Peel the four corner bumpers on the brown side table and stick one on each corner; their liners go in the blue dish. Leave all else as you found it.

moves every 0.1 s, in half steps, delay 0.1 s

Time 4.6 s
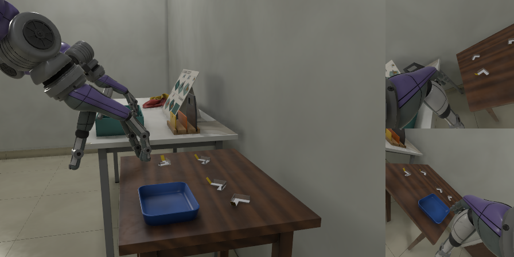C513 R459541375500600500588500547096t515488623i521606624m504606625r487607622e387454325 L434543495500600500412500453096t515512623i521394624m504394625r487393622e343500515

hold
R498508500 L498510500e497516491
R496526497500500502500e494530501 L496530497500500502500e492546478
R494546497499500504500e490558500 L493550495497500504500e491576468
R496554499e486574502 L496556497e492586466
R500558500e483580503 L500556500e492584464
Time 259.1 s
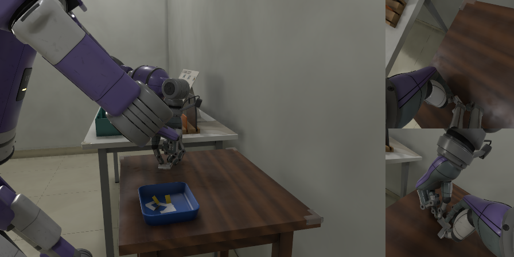C513 R476573465499600508597499522018t514533624i524561625m504573625r490540566e472522383 L478574475478575437495435424000t516454622i516446624m507455563r490458556e422509522

L505454539494500501500
L508454546
L503472527
L502488513
hold
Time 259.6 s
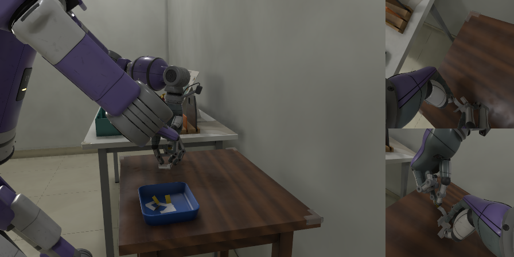C513 R476573465499600508597499523018t514534624i524561625m504573625r490540566e472522383 L478565481478573435495433426000t516455622i517446624m507455563r490458556e420503526

hold
hold
hold
hold
L504502503
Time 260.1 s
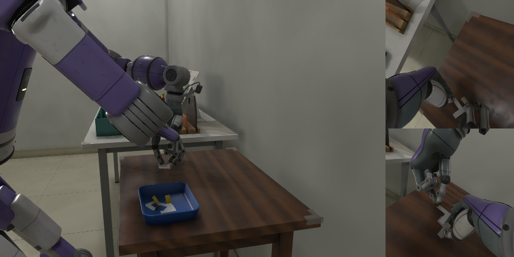C513 R476573465499600508597499523018t514534624i524561625m504573625r490540566e472522383 L478565481478573435495433426000t516455622i517446624m507455563r490458556e420503526

L506502503
hold
hold
hold
R503496494498496498500t500499501 L503490505500504498500t503478488i505524487r500499499e501488508
R507460493501490496500 L505478505499508496500t502482491i504520490
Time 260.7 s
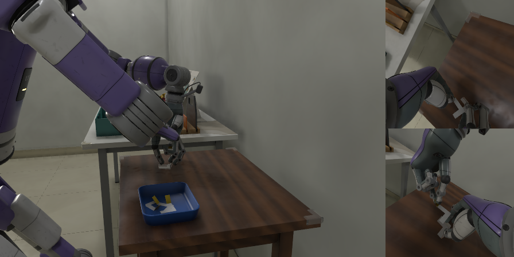C513 R476573465499600508597499523018t514534624i524561625m504573625r490540566e472522383 L479565482478573435495433426000t516455622i517446624m507455563r490458556e420503526

R521444475501482494500 L507474485497518491500t501486494i503516493
R534452447496476497500e546464435 L505480458496526489500t501488495i502514494
R544468424494474501500e548456411 L506484442496530487500t501490496i502512495
R549474417493472503500e542452398 L507486438496532485500t501491497i502510496
R552478414493470505500e533448390 L507486438496532485500t501492497
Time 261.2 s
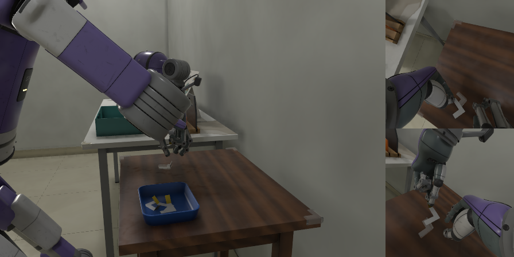C513 R483563455500600505592498539019t514533625i524561625m504573625r490540566e482516370 L480560475473574438477432430000t516456623i516446624m507455563r490457555e422502526

R552476410493468505500e526442387 L505486434495534485500i502509497
R553478408491468505500e515438389 L505488434495534485500i501508497
R553480408491470505500e506434395 L507490436495532485500t501492497
R555478406493470505500 L507490436496532485500
R553480408493470505500 L505492436496532485500
